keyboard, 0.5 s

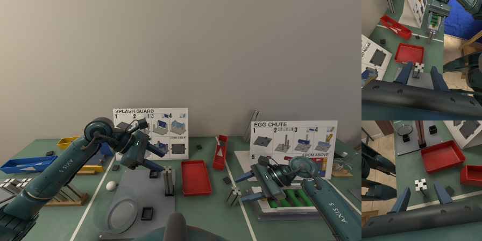R 232 483 222, -69 72 2, 2 -1 100, 60. L -72 360 259, 71 71 3, 3 1 -100, 48. Base. Camera 604, 0 58 81, 100 0 0

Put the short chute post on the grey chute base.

R> a19 f30
